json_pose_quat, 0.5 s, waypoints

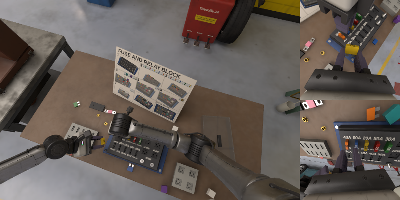R 342 111 955, 1 21 -98, -37 -91 -19, 19. L 315 209 976, 1 -70 -72, -100 -1 0, 28. Base. Head -11 69. Camera 215 -11 1660, 36 -7 -93, -20 -98 0
{"right": {"position": [0.342, 0.111, 0.955], "rotation": [0.102, -0.977, 0.188, 0.015], "gripper": 0.019}, "left": {"position": [0.315, 0.209, 0.976], "rotation": [0.266, 0.657, -0.653, 0.268], "gripper": 0.028}, "base": [0.000, 0.000, 0.000], "head": [-0.197, 1.200]}

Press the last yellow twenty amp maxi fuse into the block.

{"right": {"position": [0.316, 0.158, 1.010], "rotation": [0.370, -0.929, 0.010, 0.000]}, "left": {"position": [0.315, 0.209, 0.975], "rotation": [0.268, 0.654, -0.654, 0.268], "gripper": 0.000}, "head": [-0.198, 1.199]}
